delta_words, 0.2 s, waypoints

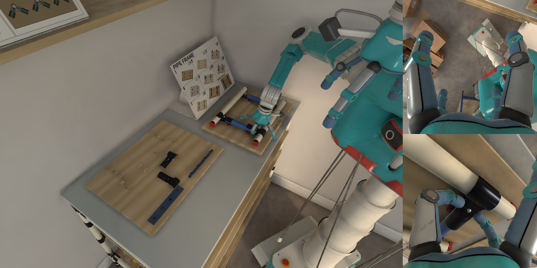R 261 773 815, -12 99 4, -65 -5 -76, 24, tips 0 -20 110, 98 0 106, 0 17 111, -97 0 107. L 251 225 291, 0 100 0, -45 0 89, 126, tips 0 73 123, 73 0 123, 0 -73 123, -73 0 123. Base. Camera 1616, 0 70 72, 100 0 0

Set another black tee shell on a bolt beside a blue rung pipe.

R down 2 away 1 tipaway 0 open 1t500499500i500500500m500501500r500500500 L left 1 up 1 tipaway 0 B500500500
